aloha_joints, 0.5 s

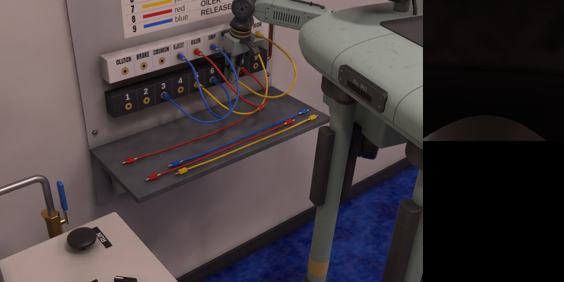R joints 43 104 -82 93 97 -87 32, 801 58 936, 20 6 -98, 32 -95 1, 14. Torso joints 613. Base. Camera -605 657 1637, 80 -30 -53, -35 -94 -1
[0.756, 1.813, -1.432, 1.620, 1.701, -1.520, 0.565, 0.12, 0.613, 0.000, 0.000, 0.000]

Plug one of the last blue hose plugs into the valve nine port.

[0.766, 1.812, -1.426, 1.635, 1.696, -1.515, 0.572, 0.25, 0.613, 0.000, 0.000, 0.000]
